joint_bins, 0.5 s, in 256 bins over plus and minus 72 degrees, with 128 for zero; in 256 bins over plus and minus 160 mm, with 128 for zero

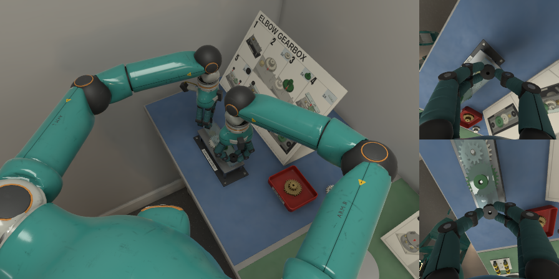R joints 99 39 -80 94 -89 81 -51, 463 -29 103, 0 2 -100, 60 -80 -1, 16, tips 0 -17 145, 12 16 146, -12 16 146. L joints 90 35 -64 69 -99 93 51, 568 88 104, -1 0 -100, 100 0 -1, 18, tips 0 18 144, 12 -17 146, -12 -18 146. Torso joints 463. Base. Camera -32 -160 895, 54 22 -81, 37 -93 -1

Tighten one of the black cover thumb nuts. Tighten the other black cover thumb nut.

128 128 128 128 128 128 232 2 128 128 128 128 128 128 128 128 128 130 129 123 129 131 126 26 6 128 128 128 128 128 128 128 128 128 128 128 128 128
